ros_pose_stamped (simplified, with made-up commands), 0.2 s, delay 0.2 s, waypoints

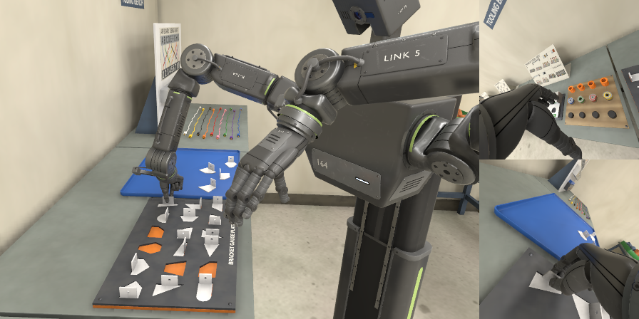R 335 -506 33, -1 -5 -100, -66 -75 4, 2, tips 13 31 104, 20 44 106, 6 46 105, -9 36 47, -18 36 43. L 459 116 324, 0 0 -100, -100 0 0, 81, tips 13 10 103, 18 -89 104, 3 -90 105, -11 -90 102, -24 -88 86. Base. Camera 756 485 571, -54 -77 -35, -82 56 4
right_pose: {position: {x: 0.3352, y: -0.5063, z: 0.0332}, orientation: {x: 0.936, y: -0.351, z: 0.006, w: 0.025}}
right_gripper: {position: 0.0017}
right_thumb: {thumb_x: 0.0132, thumb_y: 0.0308, thumb_z: 0.1043}
right_index: {index_x: 0.0204, index_y: 0.0443, index_z: 0.1056}
right_middle: {middle_x: 0.0063, middle_y: 0.0459, middle_z: 0.1051}
right_ring: {ring_x: -0.0087, ring_y: 0.0361, ring_z: 0.0473}
right_little: {little_x: -0.0183, little_y: 0.0355, little_z: 0.0429}
left_pose: {position: {x: 0.4593, y: 0.1163, z: 0.3241}, orientation: {x: 0.708, y: -0.706, z: -0.001, w: 0.001}}
left_gripper: {position: 0.0806}
left_thumb: {thumb_x: 0.0126, thumb_y: 0.0103, thumb_z: 0.1033}
left_index: {index_x: 0.0177, index_y: -0.0890, index_z: 0.1043}
left_middle: {middle_x: 0.0033, middle_y: -0.0895, middle_z: 0.1052}
left_ring: {ring_x: -0.0105, ring_y: -0.0901, ring_z: 0.1021}
left_little: {little_x: -0.0237, little_y: -0.0879, little_z: 0.0857}
base: {forward: 0.0000, left: 0.0000, turn_left: 0.000}

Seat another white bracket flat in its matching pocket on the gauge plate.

right_pose: {position: {x: 0.3351, y: -0.5061, z: 0.0332}, orientation: {x: 0.936, y: -0.351, z: 0.006, w: 0.025}}
right_gripper: {position: 0.0205}
right_thumb: {thumb_x: 0.0132, thumb_y: 0.0233, thumb_z: 0.1042}
right_index: {index_x: 0.0203, index_y: 0.0561, index_z: 0.1055}
right_middle: {middle_x: 0.0058, middle_y: 0.0559, middle_z: 0.1050}
right_ring: {ring_x: -0.0087, ring_y: 0.0350, ring_z: 0.0509}
right_little: {little_x: -0.0183, little_y: 0.0349, little_z: 0.0455}
left_pose: {position: {x: 0.4588, y: 0.1157, z: 0.3244}, orientation: {x: 0.708, y: -0.706, z: 0.000, w: 0.001}}
base: {forward: 0.0004, left: 0.0009, turn_left: 0.001}
